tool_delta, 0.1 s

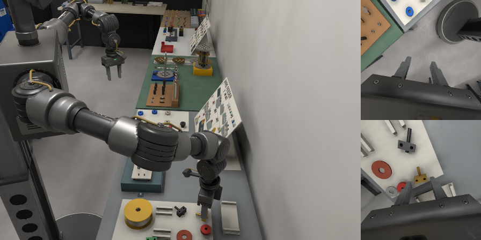R 124 801 657, 0 100 0, 31 0 95, 48. L -333 642 1400, 0 100 0, -77 0 -63, 50. Camera 1705, 2 54 84, 100 -4 0

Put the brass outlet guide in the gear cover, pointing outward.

R500500504 L500500500
